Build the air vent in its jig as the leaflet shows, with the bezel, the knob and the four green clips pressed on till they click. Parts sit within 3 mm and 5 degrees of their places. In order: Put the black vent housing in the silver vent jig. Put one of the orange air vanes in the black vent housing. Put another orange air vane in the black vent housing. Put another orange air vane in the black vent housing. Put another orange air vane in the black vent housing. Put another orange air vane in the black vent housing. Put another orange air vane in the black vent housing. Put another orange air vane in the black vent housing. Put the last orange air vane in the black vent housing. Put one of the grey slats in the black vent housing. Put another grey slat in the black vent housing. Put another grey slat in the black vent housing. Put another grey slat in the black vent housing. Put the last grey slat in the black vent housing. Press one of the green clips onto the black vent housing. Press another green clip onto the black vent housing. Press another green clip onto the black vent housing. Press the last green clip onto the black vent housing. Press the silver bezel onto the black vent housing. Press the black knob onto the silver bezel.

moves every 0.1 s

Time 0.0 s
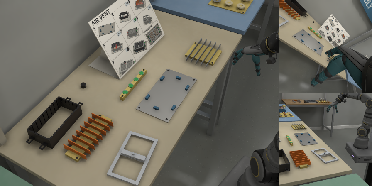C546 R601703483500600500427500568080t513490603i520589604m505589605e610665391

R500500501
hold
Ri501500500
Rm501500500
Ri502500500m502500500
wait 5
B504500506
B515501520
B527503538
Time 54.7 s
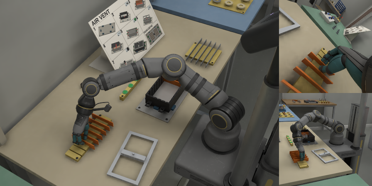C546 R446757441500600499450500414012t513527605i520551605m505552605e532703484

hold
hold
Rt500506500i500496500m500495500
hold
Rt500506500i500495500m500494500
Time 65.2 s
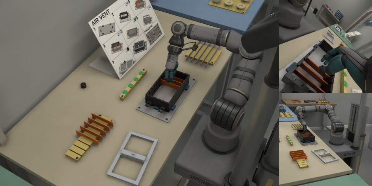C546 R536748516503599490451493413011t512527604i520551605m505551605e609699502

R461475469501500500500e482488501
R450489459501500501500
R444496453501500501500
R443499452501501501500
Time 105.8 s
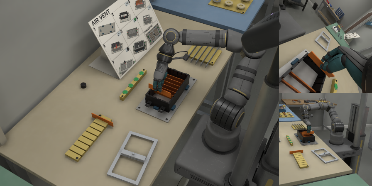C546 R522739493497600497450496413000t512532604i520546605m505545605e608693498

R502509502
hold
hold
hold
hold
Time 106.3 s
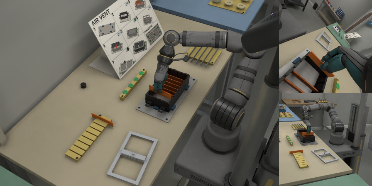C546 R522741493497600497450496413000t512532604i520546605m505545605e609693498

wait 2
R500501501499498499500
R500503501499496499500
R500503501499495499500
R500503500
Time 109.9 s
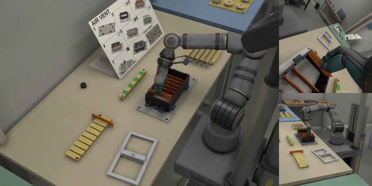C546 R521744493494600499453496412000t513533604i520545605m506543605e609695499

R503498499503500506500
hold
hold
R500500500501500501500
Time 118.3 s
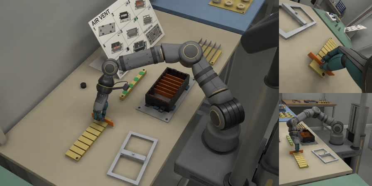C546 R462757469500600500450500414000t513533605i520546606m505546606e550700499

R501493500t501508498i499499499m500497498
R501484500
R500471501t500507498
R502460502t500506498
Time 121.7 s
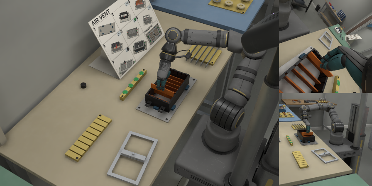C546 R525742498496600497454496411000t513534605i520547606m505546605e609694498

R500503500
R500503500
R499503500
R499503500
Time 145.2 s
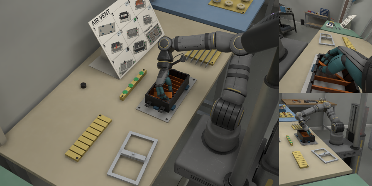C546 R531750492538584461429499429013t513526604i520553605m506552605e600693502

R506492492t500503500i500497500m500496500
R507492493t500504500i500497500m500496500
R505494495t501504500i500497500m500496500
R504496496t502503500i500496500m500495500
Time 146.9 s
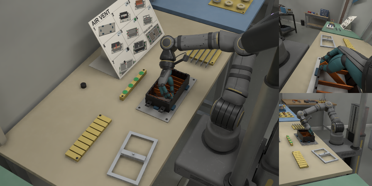C546 R533747489538584460429499429001t510531604i520545605m505544606e602691499

Ri500502500
hold
Rt501498500
Rt501497500
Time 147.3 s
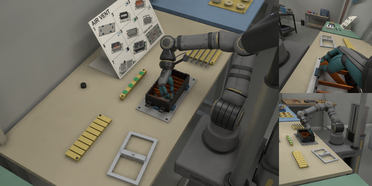C546 R533747489538584460429499429003t510531604i520547605m505546606e602691499

R500500501
R498499503500499499500t501497501
R495498506t501495501i500502500m500502500
R493499508500498498500
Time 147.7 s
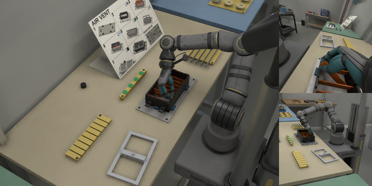C546 R533747489539583461430499429005t511529604i520547605m505546606e601691500

R491500510t500496500
R491502510500498499500t500501500i500501500m500503499
R490503510t501503500i500501500
R490505510
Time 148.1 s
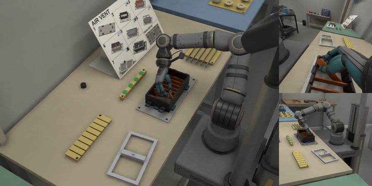C546 R530747493541583461431500427010t512526605i520549605m505549605e597693502

R490506509
R490507509
R491507508
R492506507
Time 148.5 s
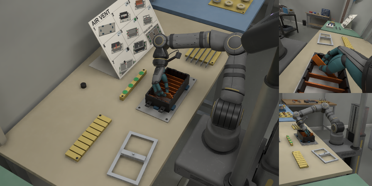C546 R527749496541583462432500427009t512528605i520550605m505550605e594695504

R494505506
R496503504
hold
R499501501
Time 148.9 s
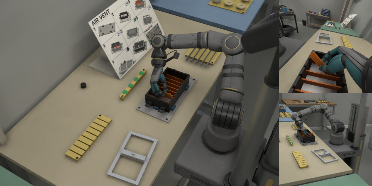C546 R526750497541583461432500427009t512528605i520550605m505550605e593696506

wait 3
R499500500
R499500501500501500500
R499500501500502500500
R499500501
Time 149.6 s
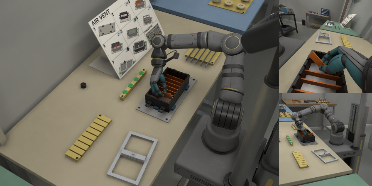C546 R525751497540583461431500428009t512528605i520550605m505550605e593696506

R499500501500502500500
R498500501501502500500
R499500501501502500500
R499500500500502500500
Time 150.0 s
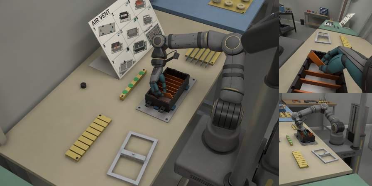C546 R525751498539583461429500429009t512528605i520550605m505550605e593696505

hold
hold
hold
Rt500503500i500498500m500498500
Rt500505500i500496500m500496500
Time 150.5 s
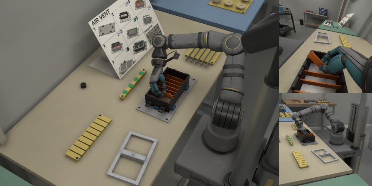C546 R525751498539583460429500430007t512530605i520549605m505549605e593696505

Rt500505500m500496500
Rt500505500i500496500m500495500
Ri500495500m500495500
Rt500502499i500499500m500500499
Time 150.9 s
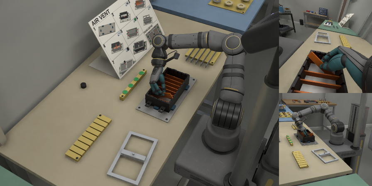C546 R525751498539583460429500430000t512532605i520546606m505545606e593696505

Rt501507498i499499499m500499499
Rt501508497
Ri500497499m500497499
Ri500496499
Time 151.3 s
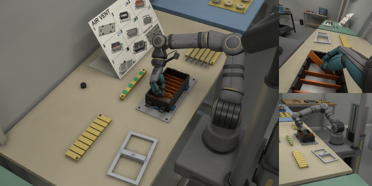C546 R525751498539583460429500430000t513534604i520546606m506546605e593696505

R499499500
R499495500
R500490500
R500483500
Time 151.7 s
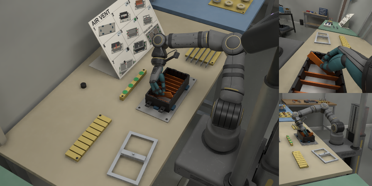C546 R525749497539583460429500430000t513534604i520546606m506546605e593695505

R500477501501500501500
R500473500502499502500
R500472500503498504500
R500478499506495509500
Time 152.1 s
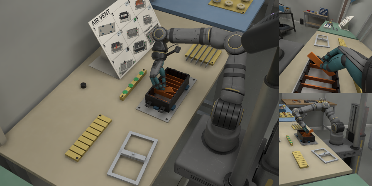C546 R525741498537585463429500429000t513534604i520546606m506546605e594692503

R501485499509493513500
R501491498512491516500
R501494498513490517500e518496492
R501496498513489517500
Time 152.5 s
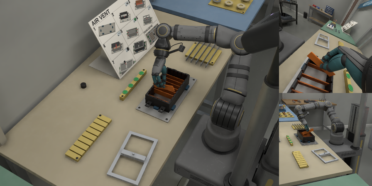C546 R525738498525594477437498423000t513534604i520546606m506546605e598690499

R501496499513490517500
R502497499513490517500
R502497498512491516500
R501501498511492514500
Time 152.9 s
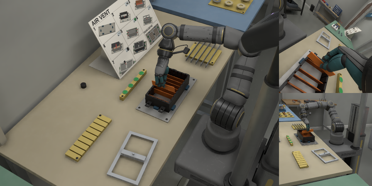C546 R525737498511599491445499417000t513534604i520546606m506546605e605689497

R501504499509493512500
R500508500
R500510500
R499509500
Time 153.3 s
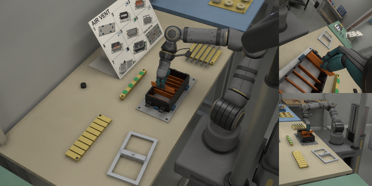C546 R525740497501600500450500413000t513534604i520546606m506546605e608691496

R500506500
R500503500
hold
hold
hold
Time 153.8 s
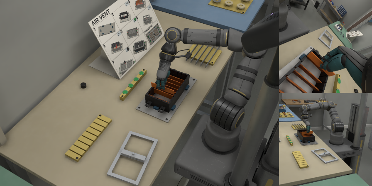C546 R525741497500600500450500413000t513534604i520546606m506546605e609691496

Rt501506498m499496498
hold
hold
R500502501498500502500
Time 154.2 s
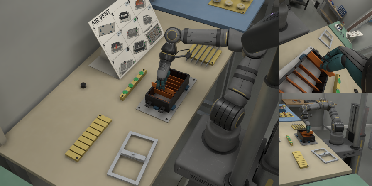C546 R525741497500600500450500413000t513533604i520545606m505545605e609691496

R500503502496500503500
R500504502495501503500
R499504501
R499504500
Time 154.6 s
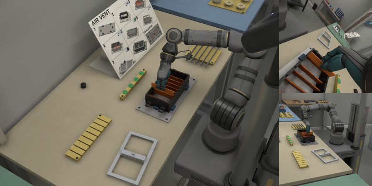C546 R525742498497600495449495414000t513533604i520545606m505545605e610693497

R499504499
R499503499500501500500
R499503500
R500503500
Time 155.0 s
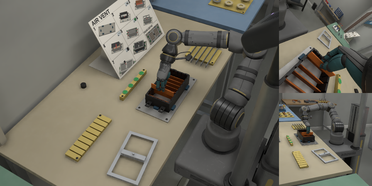C546 R525743497497600495449495414000t513533604i520545606m505545605e610693497

R500504500
hold
hold
hold
R500500501
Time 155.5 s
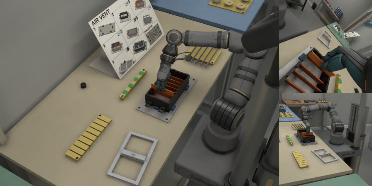C546 R525744497497600495449495414000t513534604i520545605m505545605e610694497

R500498500
R500498500500499500500
R500498500500498500500
Rt501506499i499496498m500498499
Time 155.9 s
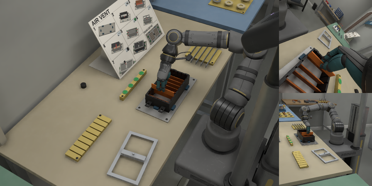C546 R525743497497600495450495414000t513533604i520545606m505545605e610694497

R499498500500497500500
hold
hold
hold
R500500500
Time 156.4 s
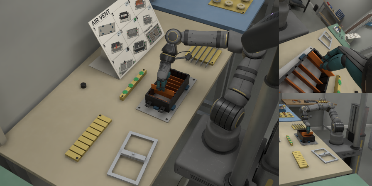C546 R525743497497600495452495413000t513533605i520545605m505546605e610694498

hold
hold
R500499501501500501500
R500498501502500503500
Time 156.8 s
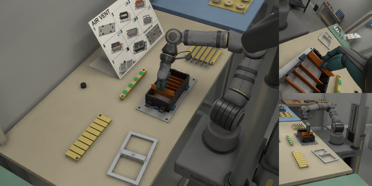C546 R525743497497600495452495413000t513533605i520545605m505546605e610694498

R501498501502500504500
R501499501502500503500
R500501501501500502500
R500502500
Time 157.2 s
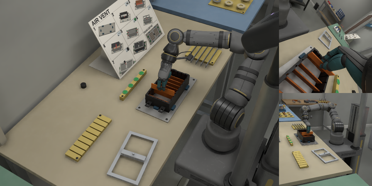C546 R525743498494600498452495413000t513533605i520545605m505546605e611694497

R499503500
R499503500
R499504500
R500504500
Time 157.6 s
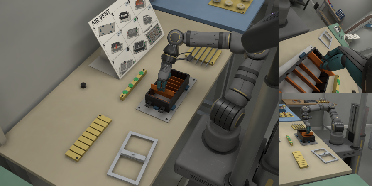C546 R525743497493600498452495413000t513534605i520545605m505546605e612694497

hold
R500503501
hold
hold
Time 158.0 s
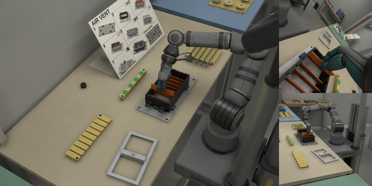C546 R525744497493600498452495413000t513533605i520545605m505545605e612694497

hold
R500502500502501499500
R500502500503502499500
R501501500503503499500
